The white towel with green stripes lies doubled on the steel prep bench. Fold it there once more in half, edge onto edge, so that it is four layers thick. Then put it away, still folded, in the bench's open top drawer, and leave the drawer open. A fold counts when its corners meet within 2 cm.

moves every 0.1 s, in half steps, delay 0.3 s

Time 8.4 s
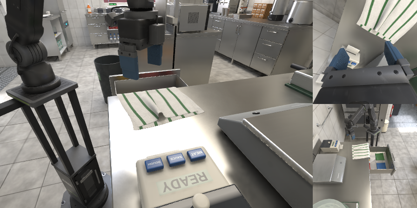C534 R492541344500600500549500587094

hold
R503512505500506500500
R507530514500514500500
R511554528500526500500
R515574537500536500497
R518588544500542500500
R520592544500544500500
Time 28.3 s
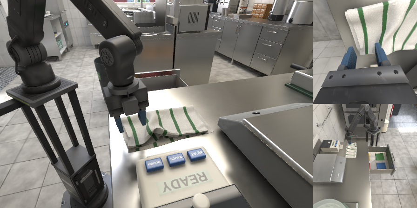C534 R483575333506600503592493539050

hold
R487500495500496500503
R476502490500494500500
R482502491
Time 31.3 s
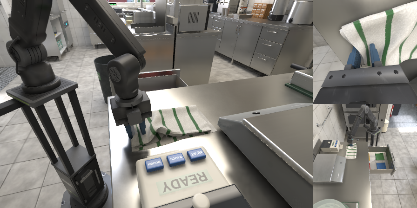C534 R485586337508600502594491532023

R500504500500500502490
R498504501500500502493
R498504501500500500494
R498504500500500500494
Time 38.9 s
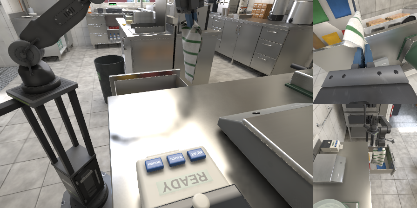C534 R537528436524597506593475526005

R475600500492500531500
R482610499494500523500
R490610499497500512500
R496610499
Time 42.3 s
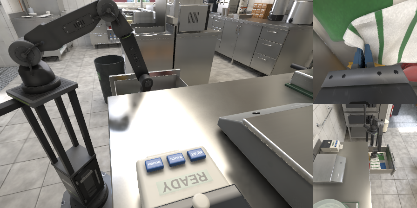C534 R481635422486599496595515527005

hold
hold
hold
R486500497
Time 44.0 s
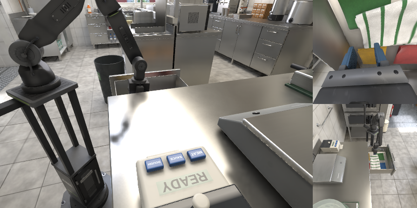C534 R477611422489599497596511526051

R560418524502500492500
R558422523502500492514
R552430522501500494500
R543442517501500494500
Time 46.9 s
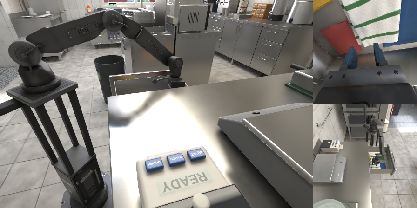C534 R524618428502599484485516598041

R503508497
hold
hold
hold
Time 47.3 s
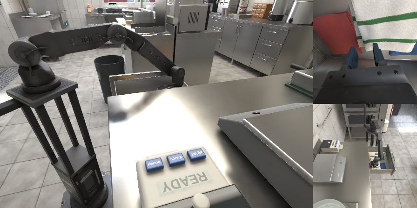C534 R528627425505598481473520594041

R501520502508500500487
R503538505516502502500
R501540504512502503500
R500526502
R500514500
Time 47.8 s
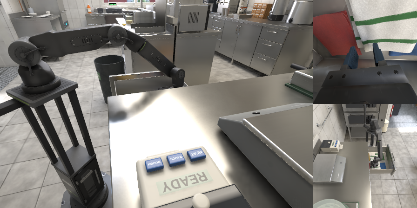C534 R528630425505599485473516595041

R500506500502500500490
R500500500
R500500498500500500491
R501500494
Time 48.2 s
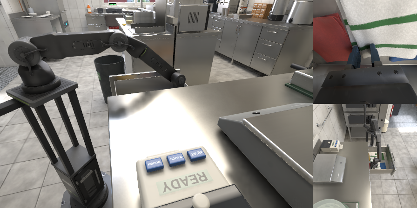C534 R528635426504599488474512596023

R502500492500500500495
R502500492500500500495
R502500492
R502500492
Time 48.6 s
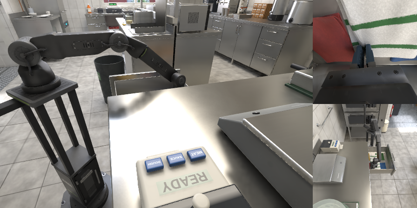C534 R528635425503599489474512596010

R502500492
hold
hold
hold
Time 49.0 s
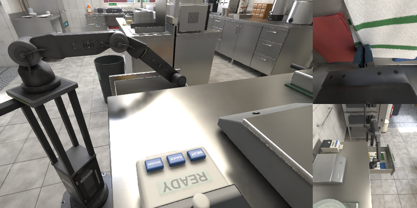C534 R529635423503599489474512596006

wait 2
R496496499498498500500
R493494496
R491494494496500499500
R492498492494500499511
R497496495494500499500
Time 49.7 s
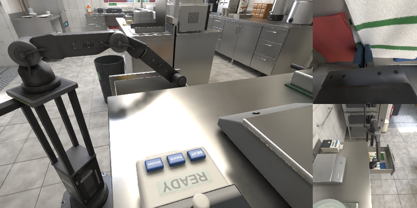C534 R529635423503599488473512596006

R499496496496500499500
R501496496498500500500
R500498498
hold
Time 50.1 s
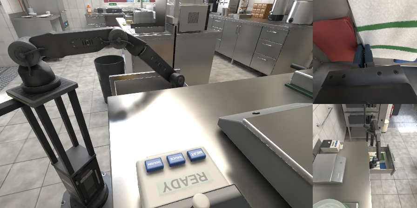C534 R527634421505599485473516595006

hold
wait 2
R502498490498500500500
R504494485496500499503
R500472494496502499500
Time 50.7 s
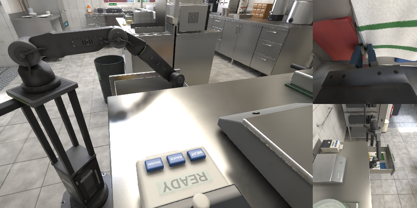C534 R527633421505599484473517595017

R493448511498502500514
R486430529502500500500
R477420542506500501531
R474412545510500502500
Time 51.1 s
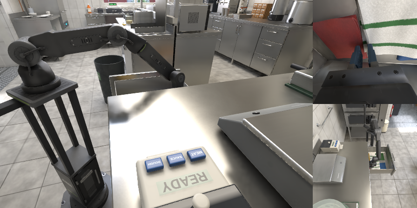C534 R527631419505598482474519595017

R473408541513500505530
R472408538515500506500
R475408535513500505527
R479404524511500505500
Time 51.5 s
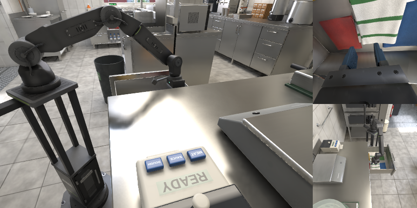C534 R523611428504599487474514596049

R484402514510500502522
R489404510508500502500
R490418508505500503500
R495450505
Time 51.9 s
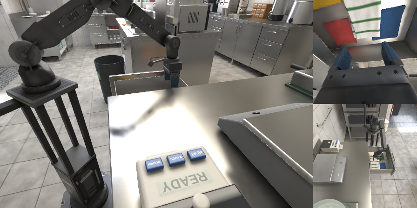C534 R518593434501600495474505596081

hold
R500500500500500500500
hold
hold
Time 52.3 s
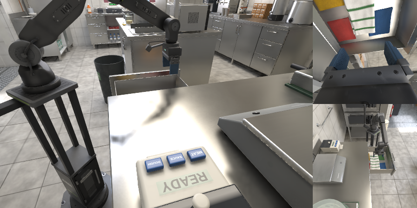C534 R516576436500600500473500596094

hold
hold
hold
hold
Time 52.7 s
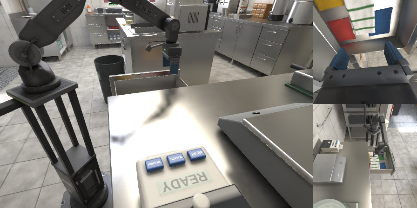C534 R516576436500600500473500596094

hold
hold
hold
hold
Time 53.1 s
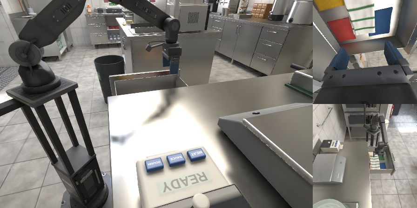C534 R516576436500600500473500596094

done
